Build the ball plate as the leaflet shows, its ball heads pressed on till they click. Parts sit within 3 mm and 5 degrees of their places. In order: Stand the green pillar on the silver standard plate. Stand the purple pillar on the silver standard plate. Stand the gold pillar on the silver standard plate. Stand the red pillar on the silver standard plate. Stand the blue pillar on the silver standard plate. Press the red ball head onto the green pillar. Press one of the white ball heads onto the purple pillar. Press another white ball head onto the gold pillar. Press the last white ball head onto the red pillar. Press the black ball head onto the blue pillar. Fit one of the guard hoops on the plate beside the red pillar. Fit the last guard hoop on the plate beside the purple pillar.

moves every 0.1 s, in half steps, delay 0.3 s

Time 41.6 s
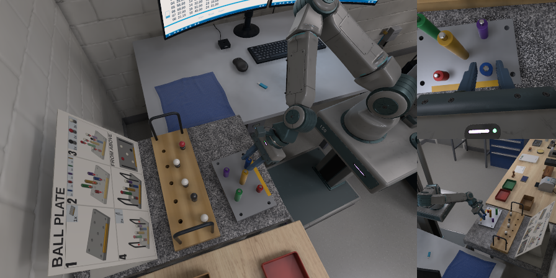C558 R534666334445581480466500594032e584582424

R452422516500504500500e526478505
R424458526499508498500e501502504
R409498532500510500500e479522500
R404524535500512500500e466534497
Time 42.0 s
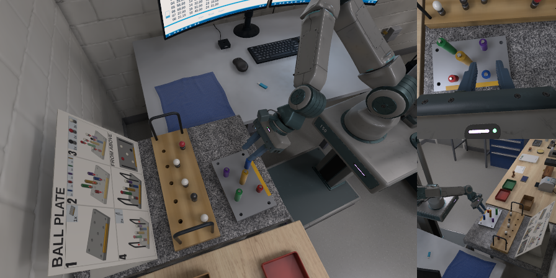C558 R529647336444581481467500595038e592574425

R402534536500512500500e463540494
R402536536501512502500e460542492
R402536534501512502500e459544489
R403536533501512502500e461544486
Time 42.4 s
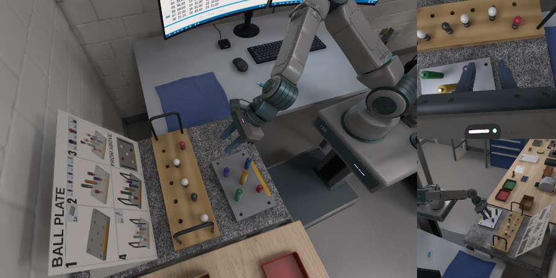C558 R509650343444581485475501597038e586580425

R405536533501512502500e462546484
R417532530501510502500
R434526523499508502500
R458516514
